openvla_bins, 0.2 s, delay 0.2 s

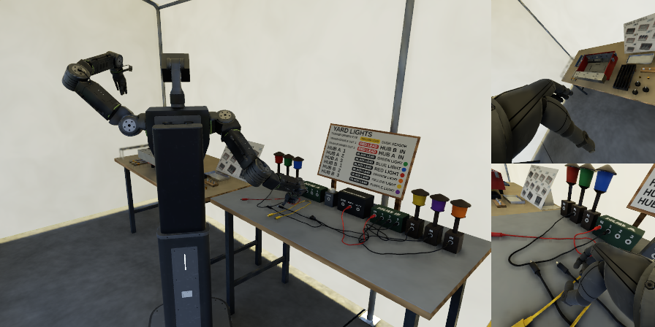R 206 216 1769, -45 78 44, 41 -26 88, 16, tips 14 20 91, 14 59 92, 5 37 62, -9 34 55, -18 33 50. L -674 -390 1818, 0 96 28, 17 28 -95, 81, tips 13 10 103, 18 -89 104, 3 -90 105, -11 -90 102, -24 -88 86. Base. Camera 1570, 0 -96 -28

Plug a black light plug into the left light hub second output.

130 128 132 127 149 133 51 128 128 128 128 128 128 128 128 128 128 128 128 128 128 128 128 128 128 128 128 128 255 128 128 128 128 128 128 128 128 128 128 128 128 128 128 128 128 128 128
